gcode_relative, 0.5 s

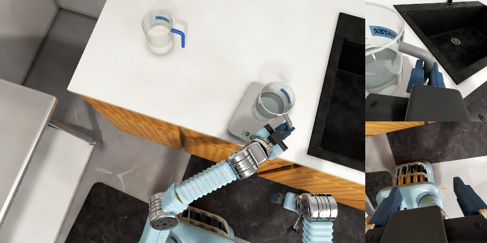R 425 -203 933, 0 0 -100, 0 -100 0, 94. L 645 -103 1049, 75 -55 -37, -59 -81 0, 13. Camera 358 150 1950, 22 8 -97, 31 -95 -1

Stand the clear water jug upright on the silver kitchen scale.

T2 G91 G1 X1.9 Y-0.2 Z-22.5 A-1.3 B-2.0 C-0.1 S0.0
